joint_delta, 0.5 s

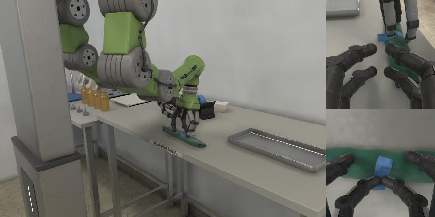R joints -25 -13 66 46 131 140 65, 417 -17 915, -20 0 -98, 4 100 -1, 65, tips 18 -41 146, 18 41 147, -18 6 145, -18 -6 145. L joints 17 9 34 40 121 -148 42, 483 107 952, -19 -89 -40, -98 21 0, 10, tips 19 13 147, 18 -13 146, -18 -12 147, -18 12 147. Torso joints 803. Base. Camera -327 -847 1321, 59 76 -27, 78 -62 -4

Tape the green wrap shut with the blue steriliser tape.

R497486495523508483511501t500500500i500500500m500500500r500501500 L500501499499500500499499t500499499i500499500m500500500r500500500 B500500500
